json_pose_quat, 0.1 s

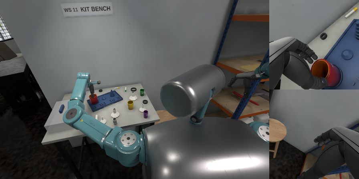R 415 -386 223, 0 0 -100, 100 0 0, 96, tips 15 -12 123, 21 106 124, 4 106 125. L 687 522 92, 0 0 -100, -97 -26 0, 52, tips 15 -12 124, 21 -79 125, 4 -79 125. Base. Camera -119 222 616, 84 -3 -53, -7 -100 -4
{"right": {"position": [0.415, -0.386, 0.223], "rotation": [0.000, -0.707, -0.707, 0.000], "gripper": 0.096, "thumb": [0.015, -0.012, 0.123], "index": [0.021, 0.106, 0.124], "middle": [0.004, 0.106, 0.125]}, "left": {"position": [0.687, 0.522, 0.092], "rotation": [0.000, -0.792, 0.610, 0.000], "gripper": 0.052, "thumb": [0.015, -0.012, 0.124], "index": [0.021, -0.079, 0.125], "middle": [0.004, -0.079, 0.125]}, "base": [0.000, 0.000, 0.000]}

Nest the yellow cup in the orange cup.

{"left": {"gripper": 0.063, "thumb": [0.015, -0.007, 0.124], "index": [0.021, -0.086, 0.125], "middle": [0.004, -0.087, 0.125]}}
